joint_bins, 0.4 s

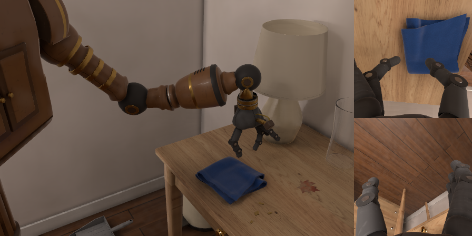R joints 23 0 80 0 -103 -90, 579 -237 18, 0 0 -100, 0 100 0, 126, tips 0 -75 145, 23 74 147, 0 74 147, -23 74 147. L joints 31 24 77 24 -104 41, 615 416 106, 9 -3 -100, -70 -72 -4, 46, tips 0 32 145, 23 -102 129, 0 -31 146, -23 -102 129. Torso joints 768. Camera 651 -502 722, -24 84 -49, 96 27 -1

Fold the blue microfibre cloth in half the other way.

128 128 128 128 128 128 255 128 128 128 128 128 128 128 128 128 128 128 128 113 136 174 148 115 150 92 128 128 128 128 128 128 128 128 128 128 128 128 128
